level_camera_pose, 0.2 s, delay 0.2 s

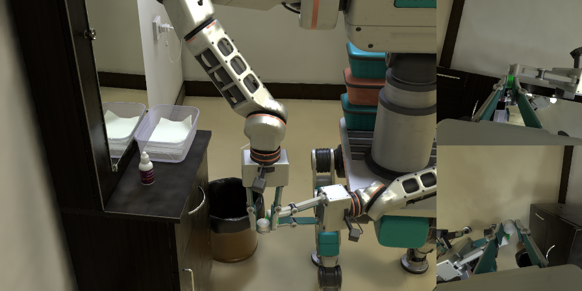R 81 817 954, 0 100 0, -100 0 0, 32. L 110 840 990, -97 0 -23, 0 -100 0, 14. Camera 864, -2 54 84, 100 3 0
R520704489500600500400500500032 L527710497403500477500400500014

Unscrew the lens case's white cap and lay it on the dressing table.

R520703489500600500400500500026 L527710498403500477500400500000
